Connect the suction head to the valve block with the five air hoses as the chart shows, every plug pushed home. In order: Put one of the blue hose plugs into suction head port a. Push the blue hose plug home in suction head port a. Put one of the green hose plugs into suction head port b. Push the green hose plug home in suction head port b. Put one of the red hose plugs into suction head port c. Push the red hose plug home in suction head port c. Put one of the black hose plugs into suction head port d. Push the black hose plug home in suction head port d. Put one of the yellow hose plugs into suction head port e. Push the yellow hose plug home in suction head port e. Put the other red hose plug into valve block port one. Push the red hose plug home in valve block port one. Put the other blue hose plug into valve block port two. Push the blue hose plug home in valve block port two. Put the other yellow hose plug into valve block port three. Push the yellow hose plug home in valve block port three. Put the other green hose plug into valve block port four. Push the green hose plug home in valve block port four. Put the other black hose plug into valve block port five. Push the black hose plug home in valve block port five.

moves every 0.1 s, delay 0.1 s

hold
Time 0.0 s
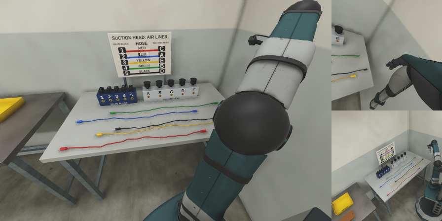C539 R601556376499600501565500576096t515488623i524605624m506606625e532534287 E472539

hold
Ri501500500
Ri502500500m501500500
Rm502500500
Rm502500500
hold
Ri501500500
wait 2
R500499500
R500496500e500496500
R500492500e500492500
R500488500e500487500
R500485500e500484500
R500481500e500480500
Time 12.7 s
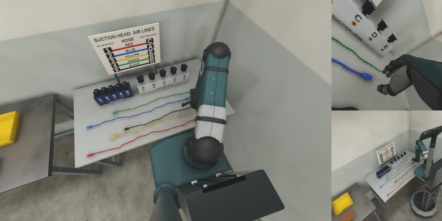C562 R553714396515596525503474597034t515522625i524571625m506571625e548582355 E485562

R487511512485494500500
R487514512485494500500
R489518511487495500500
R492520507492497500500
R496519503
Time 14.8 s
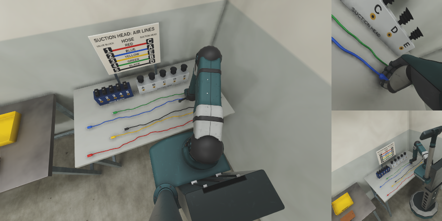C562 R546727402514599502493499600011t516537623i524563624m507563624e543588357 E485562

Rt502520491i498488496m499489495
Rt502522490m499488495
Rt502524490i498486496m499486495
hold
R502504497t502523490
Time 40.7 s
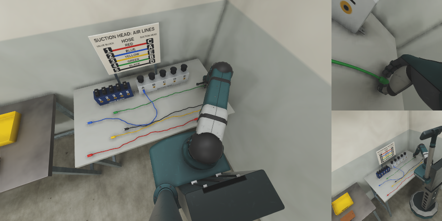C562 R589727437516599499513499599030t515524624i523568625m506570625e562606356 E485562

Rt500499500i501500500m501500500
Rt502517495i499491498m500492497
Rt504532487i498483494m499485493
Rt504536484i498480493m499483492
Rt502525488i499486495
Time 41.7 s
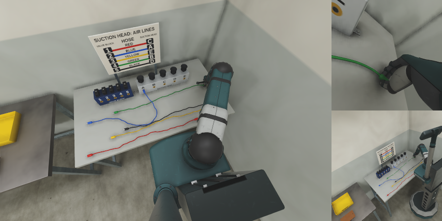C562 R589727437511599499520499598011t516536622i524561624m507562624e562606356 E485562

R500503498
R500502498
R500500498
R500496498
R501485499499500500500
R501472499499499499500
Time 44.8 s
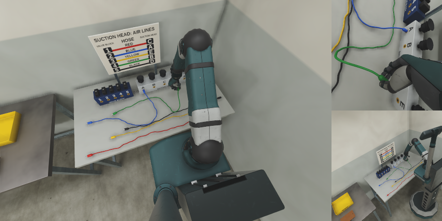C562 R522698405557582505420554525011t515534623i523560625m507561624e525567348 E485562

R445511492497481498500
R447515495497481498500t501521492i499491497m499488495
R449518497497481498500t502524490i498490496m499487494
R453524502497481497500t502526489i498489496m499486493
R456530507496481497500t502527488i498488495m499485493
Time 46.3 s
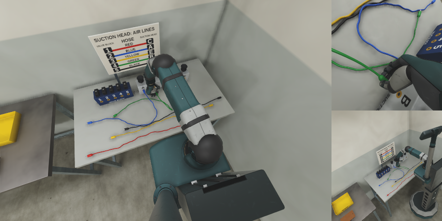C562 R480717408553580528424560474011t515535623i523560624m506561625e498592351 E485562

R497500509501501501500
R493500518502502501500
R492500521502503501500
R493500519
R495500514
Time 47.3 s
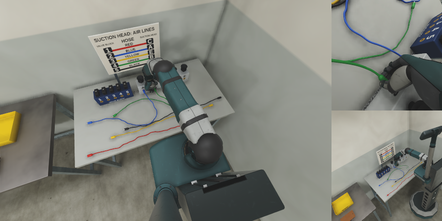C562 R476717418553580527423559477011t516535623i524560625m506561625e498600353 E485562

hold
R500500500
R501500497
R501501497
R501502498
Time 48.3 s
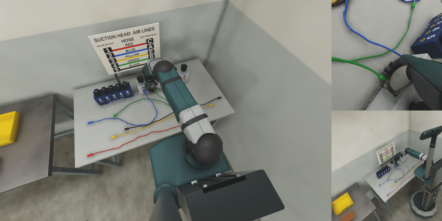C562 R477717418553580527423559477011t515535623i523560624m506561625e498601353 E485562

hold
hold
R500499500
R501499497
R501498497
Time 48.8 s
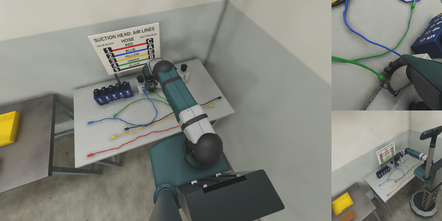C562 R477717418553580528423559478011t515535623i524560624m506561625e498601353 E485562

R501496499
R500496502
R499498503
R498500504t502526489i498488496m499484492
R499500503
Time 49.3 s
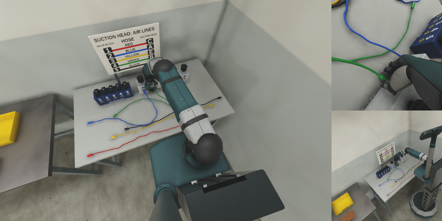C562 R477716418553580528423559478011t515535623i523560624m506561625e498599352 E485562

R499500502
hold
hold
hold
R499500503
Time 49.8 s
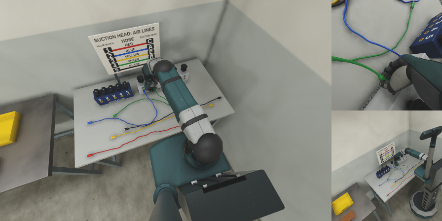C562 R476716419553580527423559477011t515535623i523560625m505561625e498600353 E485562

R499500505
R498500506
R498499507
hold
hold
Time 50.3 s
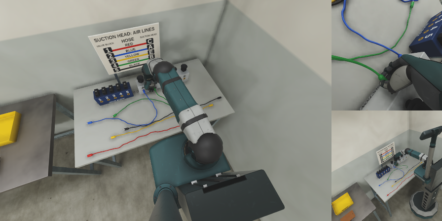C562 R476716420554580527423559477011t516535623i523560625m505560625e498602353 E485562

hold
Rt500515495i499493498m500491496
R500499502t500501500i500499500m500499500
R500499501t500498500i500502500m500502500
R501500501t500497500i500504500m500504500
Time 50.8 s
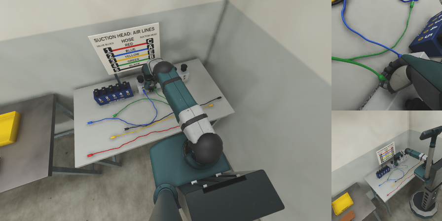C562 R476716420553580527423559477013t516533624i524561625m506561625e498602353 E485562

R501500500t500497500i500504500
R501500498
R502501494501494500500i500501500
R504502491501487499500t499498500
R504502490501483499500t499497500i500501500m500501500
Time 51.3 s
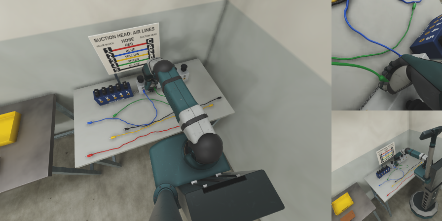C562 R476717419552580531424560474020t516530624i524565625m506565625e498600352 E485562

R504502491500483498500
R504502491500483498500
R504502492501483498500
R504501492501484499500
R504502492500484498500m501501500
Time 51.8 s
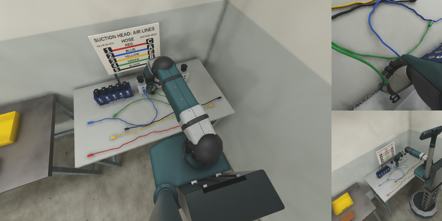C562 R478718415542578547437562453024t515528624i524566625m506566625e498595351 E485562

R504501494500484498500
R503501495501485499500
R502500498501490499500t500500501
hold
hold
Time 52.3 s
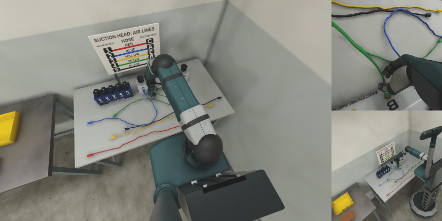C562 R479718413532576556451564441024t515527624i524566625m507567625e498592351 E485562

hold
R500501500t500506500i500495500m500495500
hold
Rt500506500i500495500m500495500
Rt500506500i500495500m500495500
Rt499506499i500495500m500495500
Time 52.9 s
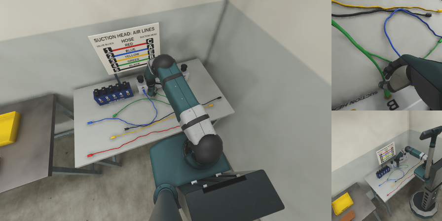C562 R479718413532577556451564441015t516532625i524561625m507562625e498592351 E485562

Rt499506499i500495500m500495500
Rt499506500i500494500m500495500
Ri500494500m500495500
Rt500505500i500494500m500495500
Rt500508499i500492499m500495500
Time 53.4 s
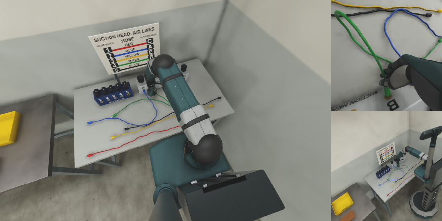C562 R479718413532577556451564441002t515538625i524555626m507555625e498592351 E485562

R500501501t500504499i499492498m500494500
Ri499496498m499493499
R500500502t502523491i496488495m498490494
R499499503t505541480i493481492m497483489
R498499506t507551468i491476488m497477483
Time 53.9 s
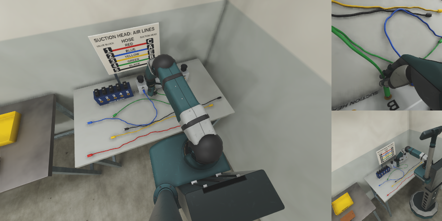C562 R479718413532577556451564441000t515538626i525550625m506551627e498592351 E485562

R497499509500500500500
R496499511i492479488
R495499513m497476485
R495498513
R495497513t506547469
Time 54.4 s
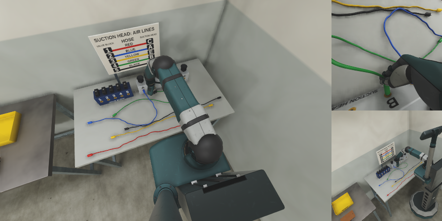C562 R478718415532577555451563440000t516541625i524547625m507553626e498594352 E485562

R495496514
R495496512
R495495511
R495495511
R495497511
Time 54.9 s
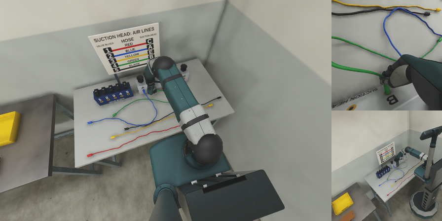C562 R478718416532577555451563440000t516542625i524547625m507554626e498595352 E485562

R495500510
R496500506
R498498503
R498498502
hold
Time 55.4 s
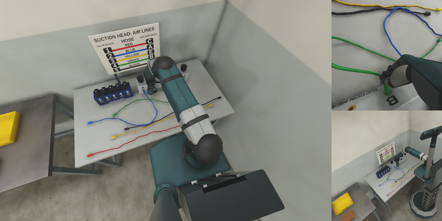C562 R478718415532577555451563440000t516542625i524547625m507553626e498594352 E485562

hold
hold
Rt505542474i494482491m497479487
R498498502t502520490i498498498m499494495
Rt500492498i501516501m500512499
Rt499481500i501520501m500517500
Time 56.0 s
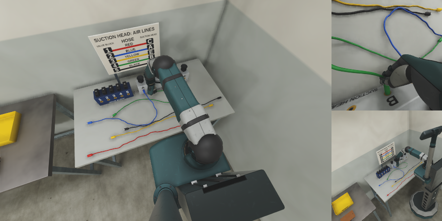C562 R478718415532577556451564441000t516541625i523548625m507554626e498594351 E485562

R498499500t498477500i501523500m500519500
R499498496t497478500i500514499m500510500
R500493487501503501500t499493500i499505499m500503500
R499486478501506502500t500500501i499500500
R499482474502511503500t500504501
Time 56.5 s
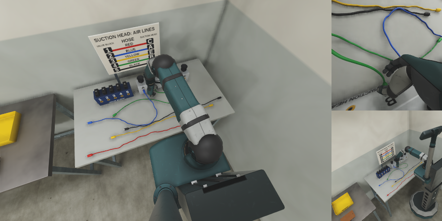C562 R478716413532576556450564442039t515518624i524572625m507572625e498591350 E485562

R500482475503515504500
R502484478503517505500t500502500
R503487482503518505500
R505489484502518505500
R507490484502518505500
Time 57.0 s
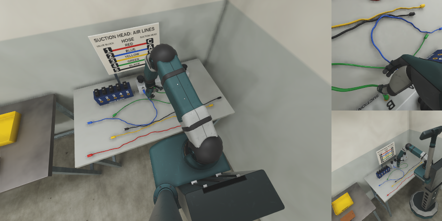C562 R479708401540576551432562460035t515522625i523571625m507572625e498577345 E485562

R510491484502518506500
R513493484503518506500
R517495485503518506500
R521496485503518506500
R525497486503518506500
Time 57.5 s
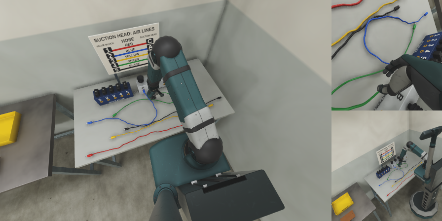C562 R485704393547579540418555488035t515522625i523571625m507572625e501568342 E485562

R529499486503517506500
R531500486503517506500
R532501487504518506500
R532501488504518506500
R532501487504517506500
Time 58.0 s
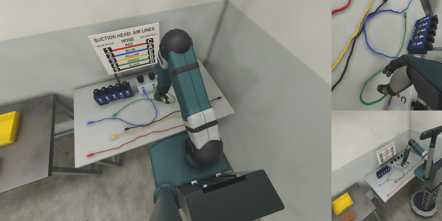C562 R499704385549582530413546518035t515522625i523571625m507572625e509563341 E485562

R532500488503517506500
R532501488503517506500
R532501488504517506500
R531501488504517506500
R531501488504518506500
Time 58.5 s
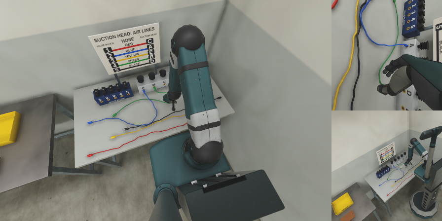C562 R514704378548586520419534547035t515522625i523571625m507572625e518561343 E485562

R531501488504518506500
R531501488504517506500
R530501488504517505500
R530501488504517505500
R531502488505518505500
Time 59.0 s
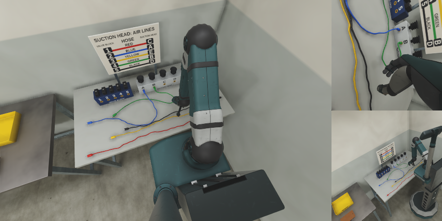C562 R529705371543589512435522573035t515522625i523571625m507572625e528562345 E485562

R532503488505518505500
R532504487505518505500
R533504486504518504500
R534506486504518504500
R535507486504518504500
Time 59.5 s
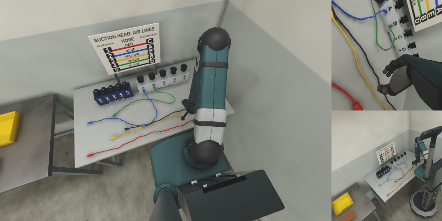C562 R544706365537593507460510591035t515522625i523571625m507572625e540566348 E485562

R536508485505518503500
R536509484504518503500
R535509485504517502500
R530508488504514502500
R523506490503511501500
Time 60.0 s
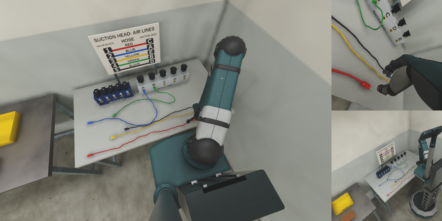C562 R561711357532595503490501599035t515522625i523571625m507572625e557574349 E485562

R513503494
R505501498500502500500
hold
R501500500
hold
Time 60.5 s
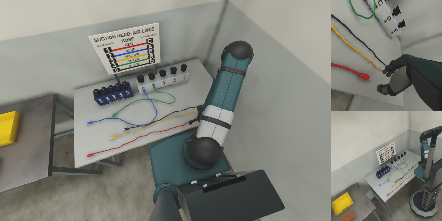C562 R567712354531595502500498600035t515522625i523571625m507572625e563577348 E485562

hold
R492507499500497500500t500503499m500499500
R484515498499495500500t501509498i500497499m500497499
R481523498499494500500t500504499i500499500m500499500
R483527498499495501500t501507499i500497500m500497499
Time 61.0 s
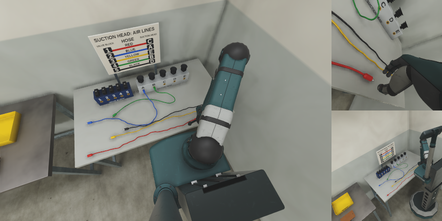C562 R564715354532595502497499600031t515525624i523571625m507571625e562580350 E485562

R489525498t500495501i500501501m500500501
R495519500
R499514501
R500511500
R500507499
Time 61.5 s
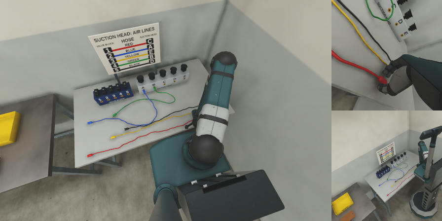C562 R559726354531595503492500600031t515524624i523570625m507570625e559593355 E485562

Ri501501500
R501506499
Ri502502501
Rt500505500i502499501m500495500
R502506498498504504500
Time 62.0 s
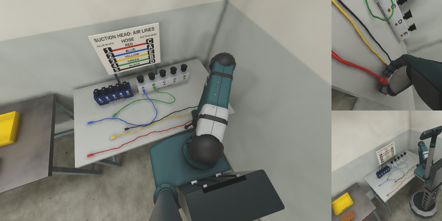C562 R559727354531595504493498600031t515523624i522569624m507570625e559594356 E485562

R502506498498509508500i502498501m500495500
R503506498498512510500t500503500
R503506498498513510500i501498501
R503507498498514510500i501497501
R503507497499513509500t501505499i500499500m500496499
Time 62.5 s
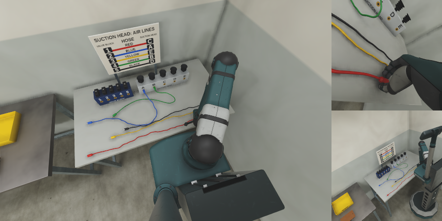C562 R559727355518598500511498599022t514528624i523566625m507565626e560592355 E485562

R503507497499509506500t503517495i499495498m499491496
Rt504526490i499490496m499487494
Rt504521493i499491498m499490496
Rt502516494
R502505498
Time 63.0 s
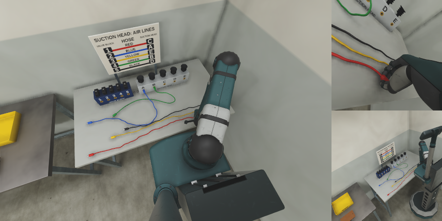C562 R559727354510599499521499598012t515536622i523563623m506562625e562592354 E485562

Rt503522491i498491498m499487494
Rt503523490
Rt503524490i498489497m500485494
hold
hold
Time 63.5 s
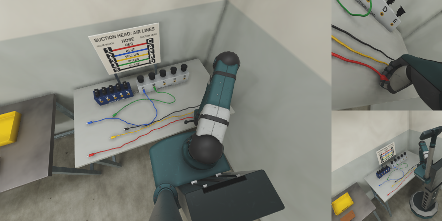C562 R559727355510599499521498598011t515536623i523562624m506561625e562592354 E485562

R503503498
R502501498
R502498498
R502488499
R501475500499499499500t501520492i499491497m498488494
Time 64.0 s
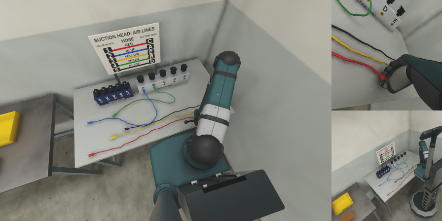C562 R559726354510599498521500598011t516536623i523562624m507561625e562591354 E485562

R497471506497494498500t501516494i500493498m499490495
R493476514494488496500
R491482519493484494500t501517494
R491486521493483494500t501519493m499489496
R490487521493483494500t500517494m499490496
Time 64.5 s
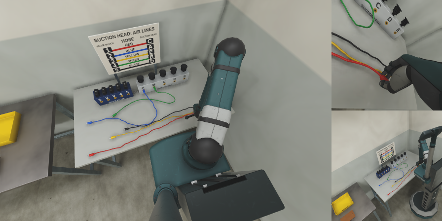C562 R557715359517598493503506600012t516535623i524562624m507561625e556575349 E485562

R490488521493483494500
R489488521493483494500
R489488521493483495500
R488488521493483495500
R488489521493483495500
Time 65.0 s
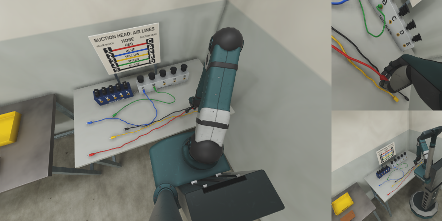C562 R553708370530595488475520595012t516535623i524562624m507561625e548564346 E485562

R487491521494483495500
R486492520494482495500
R485494519494482495500
R483495519494482495500
R481497519495482495500
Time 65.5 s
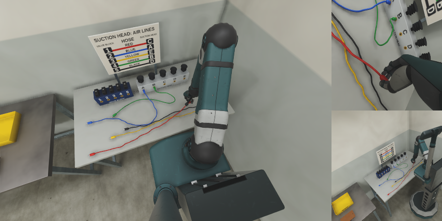C562 R547704380543590490449533579012t516535623i524562624m507561625e541560344 E485562

R480499518495482496500
R478502517495482496500
R477503516495482496500
R476504516495482496500
R475505517495482496500
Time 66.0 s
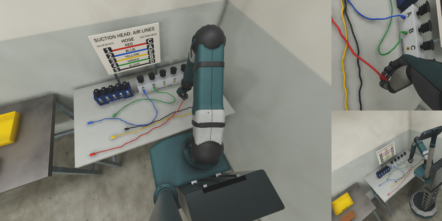C562 R537704389552585497430545556012t516535623i524562624m507561625e533563346 E485562

R475506516495482496500t501520492i498491497m499488494
R475505517496482496500t501523490i498490496m499487493
R475506517496482496500t502525489i498489496m499486493
R474506517495481497500
R474506517495481497500
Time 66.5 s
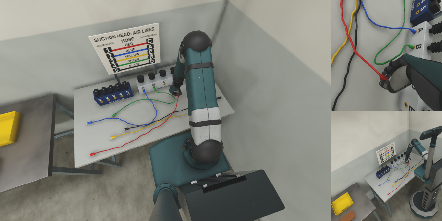C562 R525707399557582508420553527011t516535623i523562624m507561625e525569349 E485562

R474506517496482497500t503526488i498488496m499485493
R475508517496482497500
R475510518496481497500
R474513518495481497500
R474515518495482497500
